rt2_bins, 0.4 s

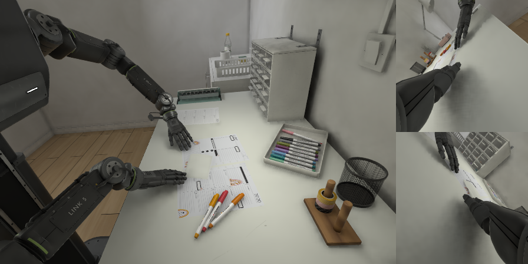R 350 67 718, 11 5 -99, 80 59 12, 26, tips 47 87 63, 22 120 81, 4 131 83, -15 122 82, -34 104 70. L 376 328 717, 11 -11 -99, -45 88 -14, 25, tips 47 -87 62, 22 -120 81, 3 -130 84, -14 -121 82, -34 -104 70. Camera 530 -374 1198, -8 86 -51, 99 2 -10

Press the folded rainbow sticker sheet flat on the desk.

0 128 128 147 128 128 128 180 128 128 128 128 128 128 128 127 129 128 128 128 128 128 128 127 128 147 128 128 128 177 128 128 128 128 128 128 128 128 128 128 128 128 128 128 128
